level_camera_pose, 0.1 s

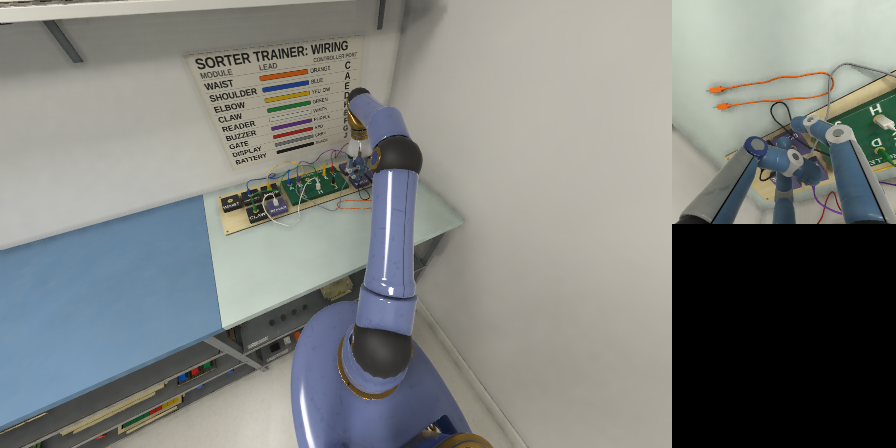R 94 523 671, 10 99 -6, -79 12 60, 26, tips 0 28 102, 15 9 147, -15 9 147. Base. Camera 654, 0 77 64, 100 0 0
R523631418510599494421512560026t500500500i500500500m500500500 B500500500

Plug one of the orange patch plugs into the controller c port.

R528631416521597489416523550026t500500499i500500499
